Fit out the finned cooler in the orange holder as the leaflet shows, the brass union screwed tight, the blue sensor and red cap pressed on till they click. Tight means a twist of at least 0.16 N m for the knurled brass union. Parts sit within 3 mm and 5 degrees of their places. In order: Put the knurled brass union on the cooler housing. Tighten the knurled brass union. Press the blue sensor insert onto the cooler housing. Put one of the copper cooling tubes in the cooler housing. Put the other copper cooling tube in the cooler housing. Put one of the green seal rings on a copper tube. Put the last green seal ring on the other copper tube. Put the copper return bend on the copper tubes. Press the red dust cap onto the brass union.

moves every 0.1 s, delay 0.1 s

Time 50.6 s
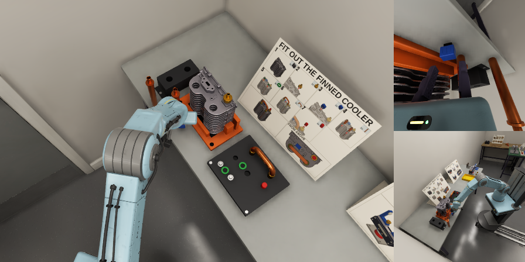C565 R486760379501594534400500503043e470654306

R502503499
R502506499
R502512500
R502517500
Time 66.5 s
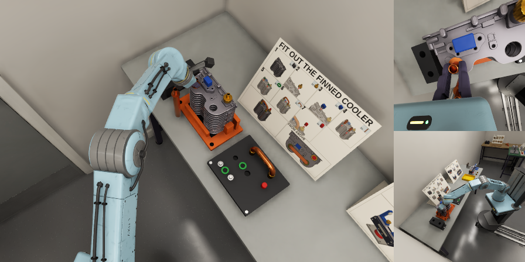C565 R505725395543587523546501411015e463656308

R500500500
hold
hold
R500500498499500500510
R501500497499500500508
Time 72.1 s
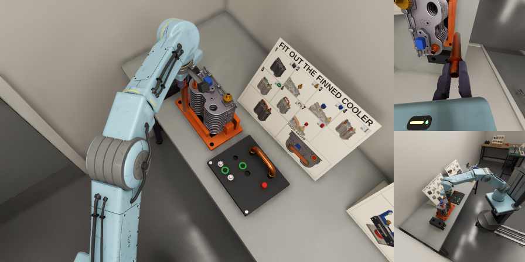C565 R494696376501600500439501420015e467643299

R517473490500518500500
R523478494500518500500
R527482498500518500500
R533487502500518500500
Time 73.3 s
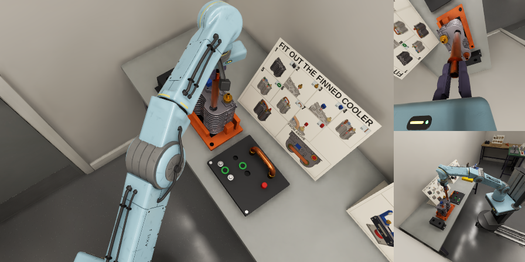C565 R517683374500600500408500461015e483653303

hold
R500503501
R500505500
R499507500
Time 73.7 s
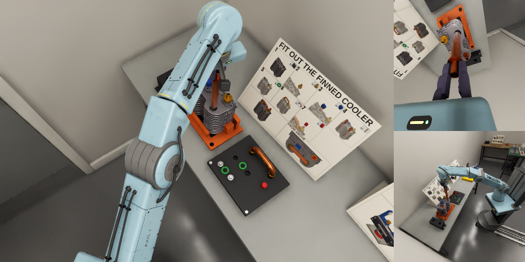C565 R517684374500600500408500461015e483652302

R499507500
R500508500
R500507499
R500506499
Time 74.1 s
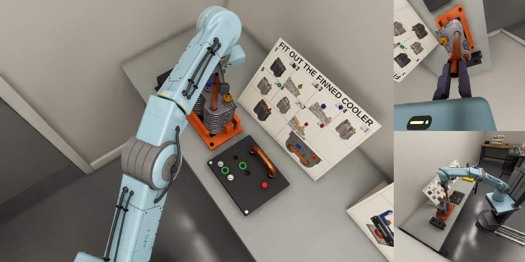C565 R516687374500600500408500461015e481651302

R500504500
R500503500
R500501500
hold
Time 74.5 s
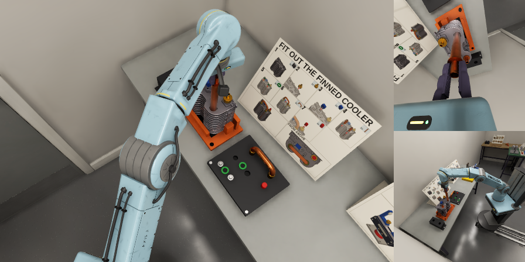C565 R516689374500600500408500461015e481650302

hold
R501508500
R500518500
R500529500
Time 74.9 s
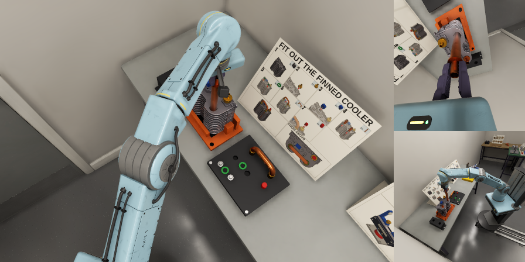C565 R517692374500600500408500461015e480650302

R500537500
R500541499
R499541499e493504505
R499540499
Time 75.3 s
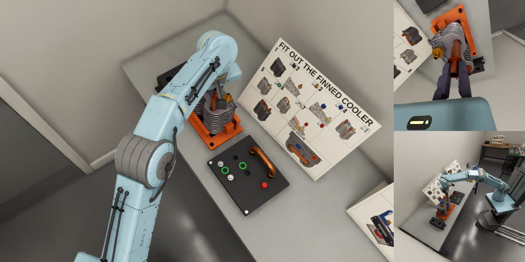C565 R517708374500600500408500461015e478650302

R500539500
R500532500
R500524500
R500513499501500500500
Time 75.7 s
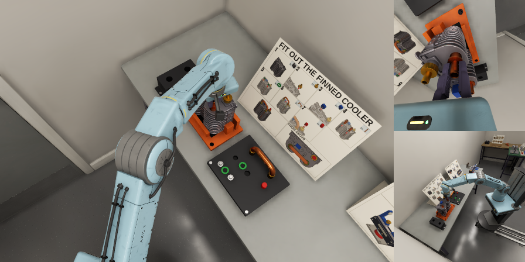C565 R517724374500600500408500461015e477654305

R500506500
hold
hold
R498500499500500500510
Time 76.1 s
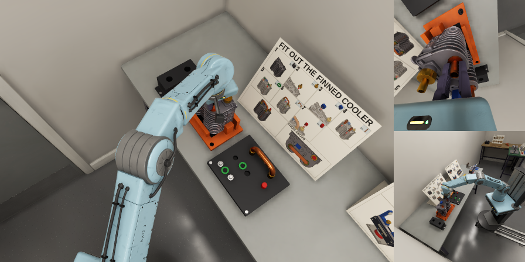C565 R517726374500600500408500461015e477654305

R497499498500500500508
R497495499
R499490500
R500481500
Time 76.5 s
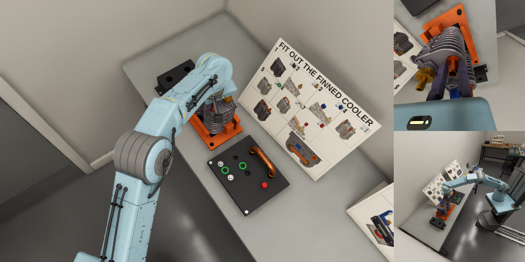C565 R516725373500600500408500461023e477653305

R501474499
R502476495
R502486490501499501500
R504507480503497502500
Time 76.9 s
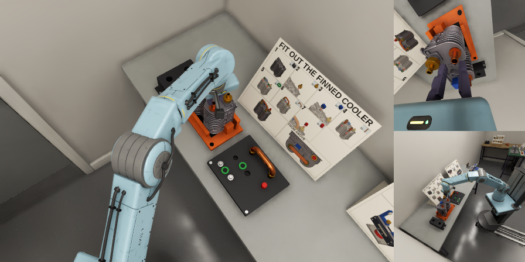C565 R516715372500600501408500461023e477650303

R507526470505496503516
R509535465505496503500e506482484
R509535464505496503500e509487486
R508535465505496503500
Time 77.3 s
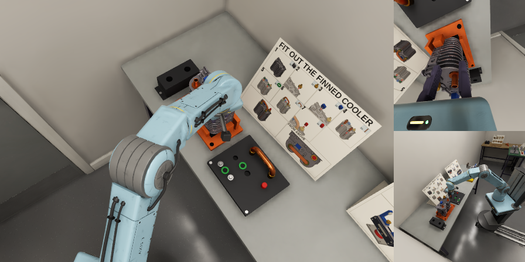C565 R519726359495600507410499456039e478642296

R508534465505496503500
R508534465506495503500
R508535465506495503500
R509535465505496503500
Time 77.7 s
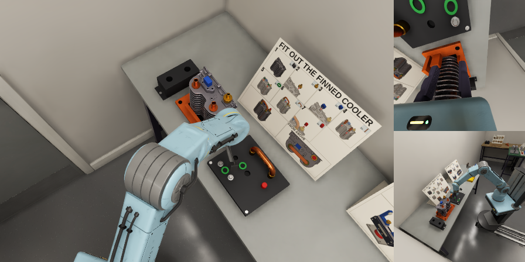C565 R522742344490598515414499449039e487638290

R508534467505496502500
R506530476504497502500
R503525484503499501500
R501518493
